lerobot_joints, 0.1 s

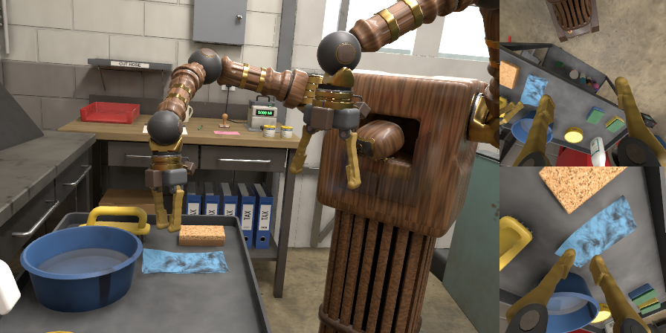R joints 111 50 47 91 -69 -55 34, 514 -317 909, 7 17 -98, 9 98 17, 26. L joints 146 -8 38 92 -18 -57 46, 430 -6 1079, 0 0 -100, 0 100 0, 100. Torso joints 415. Camera 1073 293 1265, -78 -57 -25, -60 80 8
{"right_j1.pos": 111.2, "right_j2.pos": 50.3, "right_j3.pos": 47.4, "right_j4.pos": 91.1, "right_j5.pos": -69.2, "right_j6.pos": -55.2, "right_j7.pos": 34.4, "right_grip.pos": 26, "left_j1.pos": 146.2, "left_j2.pos": -8.1, "left_j3.pos": 37.5, "left_j4.pos": 92.1, "left_j5.pos": -18.0, "left_j6.pos": -56.7, "left_j7.pos": 45.9, "left_grip.pos": 100, "t1.pos": 414.6}

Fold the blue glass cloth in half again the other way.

{"right_j1.pos": 110.8, "right_j2.pos": 47.3, "right_j3.pos": 49.0, "right_j4.pos": 91.6, "right_j5.pos": -71.3, "right_j6.pos": -59.6, "right_j7.pos": 18.2, "right_grip.pos": 26, "left_j1.pos": 146.2, "left_j2.pos": -8.1, "left_j3.pos": 37.5, "left_j4.pos": 92.2, "left_j5.pos": -18.0, "left_j6.pos": -56.6, "left_j7.pos": 45.9, "left_grip.pos": 100, "t1.pos": 415.1}
